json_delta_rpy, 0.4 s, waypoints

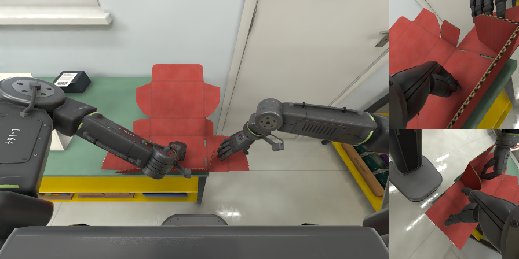R 368 -180 813, 5 -37 -93, -13 92 -38, 81, tips 15 24 105, 23 120 82, 3 128 85, -15 122 81, -32 104 71. L 367 51 773, 1 0 -100, -95 31 -1, 0, tips 12 -42 102, 18 -37 104, 5 -41 104, -10 -42 102, -23 -44 92. Base. Head 0 54. Camera 124 -1 1307, 58 0 -81, 0 -100 0

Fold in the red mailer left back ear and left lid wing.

{"right": {"position": {"x": 11.3, "y": -7.3, "z": 25.9}, "rotation": {"roll": 1.2, "pitch": 0.2, "yaw": -1.6}, "thumb": {"thumb_x": -0.4, "thumb_y": 0.3, "thumb_z": 0.0}, "index": {"index_x": 0.0, "index_y": 0.1, "index_z": -0.1}, "middle": {"middle_x": 0.1, "middle_y": 0.0, "middle_z": -0.1}, "ring": {"ring_x": 0.5, "ring_y": 0.1, "ring_z": 0.3}, "little": {"little_x": 0.0, "little_y": -0.4, "little_z": -0.4}}, "left": {"position": {"x": 9.7, "y": 14.0, "z": 34.9}, "rotation": {"roll": 0.2, "pitch": -0.1, "yaw": -3.8}, "grip": 0.40, "thumb": {"thumb_x": 1.1, "thumb_y": 36.8, "thumb_z": 4.9}, "index": {"index_x": 2.3, "index_y": -38.8, "index_z": 4.3}, "middle": {"middle_x": -0.2, "middle_y": -39.3, "middle_z": 4.2}, "ring": {"ring_x": -1.1, "ring_y": -39.6, "ring_z": 2.2}, "little": {"little_x": -3.3, "little_y": -32.6, "little_z": -0.8}}, "base": {"forward": 0.1, "left": -0.2, "turn_left": 0.0}, "head": {"pan": -0.1, "tilt": 0.0}}
